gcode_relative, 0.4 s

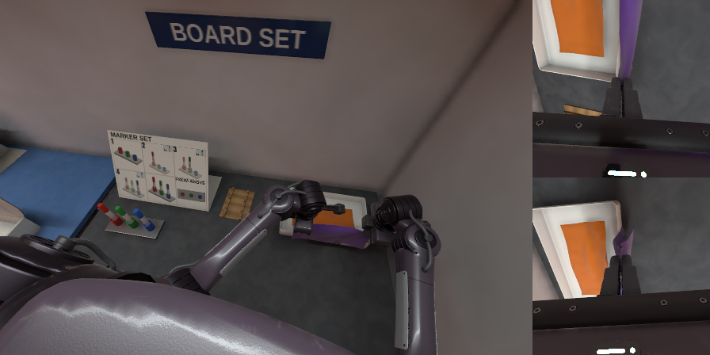R 520 -157 990, 17 4 -98, -96 -20 -18, 3. L 478 47 989, 17 3 -98, -96 -20 -18, 2. Base. Camera 126 27 1650, 58 23 -79, 37 -93 0

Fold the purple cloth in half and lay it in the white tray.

T1 G91 G1 X51.3 Y10.9 Z-4.3 A0.5 B-3.5 C0.0 S0.0
T2 G91 G1 X52.9 Y9.8 Z-2.1 A1.0 B-3.6 C-0.1 S0.0
